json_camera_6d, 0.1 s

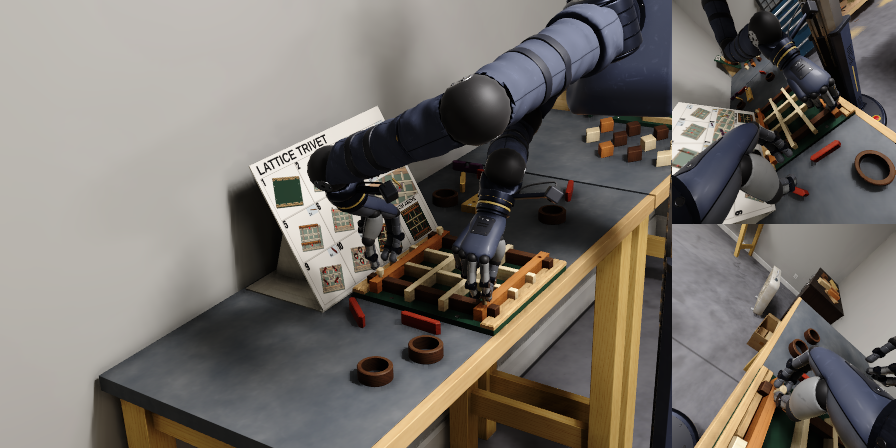R 264 120 1730, 6 92 39, -56 35 -75, 3, tips 15 38 123, 23 54 124, 5 56 124, -10 43 56, -22 42 51. L 79 58 1692, 6 92 39, -63 34 -70, 23, tips 15 -28 124, 24 -66 126, 6 -66 126, -10 -40 66, -21 -39 59. Base. Camera 866, -6 -92 -39
{"right": {"position": [0.264, 0.120, 1.730], "rotation": [0.824, 0.176, -0.538, -0.564, 0.350, -0.748], "gripper": 0.003, "thumb": [0.015, 0.038, 0.123], "index": [0.023, 0.054, 0.124], "middle": [0.005, 0.056, 0.124], "ring": [-0.010, 0.043, 0.056], "little": [-0.022, 0.042, 0.051]}, "left": {"position": [0.079, 0.058, 1.692], "rotation": [0.777, 0.205, -0.596, -0.627, 0.341, -0.700], "gripper": 0.023, "thumb": [0.015, -0.028, 0.124], "index": [0.024, -0.066, 0.126], "middle": [0.006, -0.066, 0.126], "ring": [-0.010, -0.040, 0.066], "little": [-0.021, -0.039, 0.059]}, "base": [0.000, 0.000, 0.000]}

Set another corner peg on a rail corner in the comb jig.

{"right": {"position": [0.264, 0.122, 1.731], "rotation": [0.824, 0.177, -0.538, -0.564, 0.350, -0.748], "gripper": 0.000, "thumb": [0.016, 0.048, 0.119], "index": [0.022, 0.049, 0.122], "middle": [0.006, 0.049, 0.121], "ring": [-0.010, 0.043, 0.056], "little": [-0.021, 0.042, 0.051]}, "left": {"position": [0.079, 0.058, 1.692], "rotation": [0.777, 0.205, -0.596, -0.627, 0.341, -0.700], "gripper": 0.024, "thumb": [0.015, -0.027, 0.124], "index": [0.024, -0.066, 0.126], "middle": [0.006, -0.067, 0.126], "ring": [-0.010, -0.041, 0.066], "little": [-0.021, -0.039, 0.058]}, "base": [0.000, 0.000, 0.000]}
